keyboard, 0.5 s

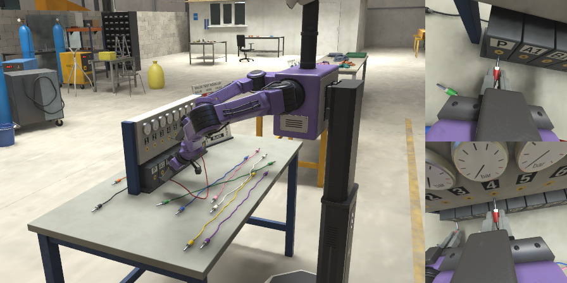R -168 529 1739, -58 77 26, 41 0 91, 15. L -217 658 1559, -58 77 27, 42 0 91, 14. Base. Camera 729, -1 30 95, 100 2 0

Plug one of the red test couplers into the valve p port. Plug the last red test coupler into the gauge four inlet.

R> x14 L> x14
